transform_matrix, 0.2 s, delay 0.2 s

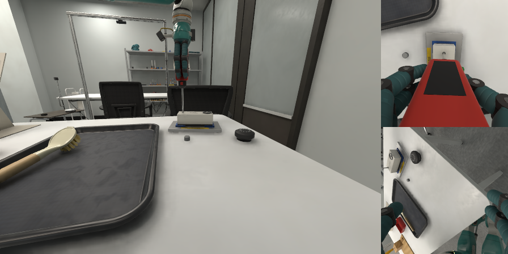R 436 -257 960, 23 60 -77, -27 -72 -64, 109, tips 0 -64 145, 12 63 146, -12 62 147. L 649 258 949, 1 0 -100, 95 31 1, 35, tips 0 25 145, 12 -27 146, -12 -27 146. Base. Head 22 17. Camera 177 35 915, 88 36 -30, 38 -93 0
right matrix: 0.935 -0.272 0.227 0.436 -0.354 -0.716 0.601 -0.257 -0.001 -0.643 -0.766 0.960; gripper: 0.109; thumb: 0.000 -0.064 0.145; index: 0.012 0.063 0.146; middle: -0.012 0.062 0.147
left matrix: -0.314 0.949 0.010 0.649 0.949 0.314 0.000 0.258 -0.003 0.010 -1.000 0.949; gripper: 0.035; thumb: 0.000 0.025 0.145; index: 0.012 -0.027 0.146; middle: -0.012 -0.027 0.146
base: 0.000 0.000 0.000
head: 0.390 0.300

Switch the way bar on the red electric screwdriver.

right gripper: 0.110; index: 0.012 0.063 0.147
left matrix: -0.314 0.949 0.006 0.649 0.949 0.314 0.002 0.258 0.000 0.006 -1.000 0.946; gripper: 0.020; thumb: 0.000 -0.005 0.132; index: 0.012 -0.002 0.138; middle: -0.012 -0.003 0.138
head: 0.392 0.299
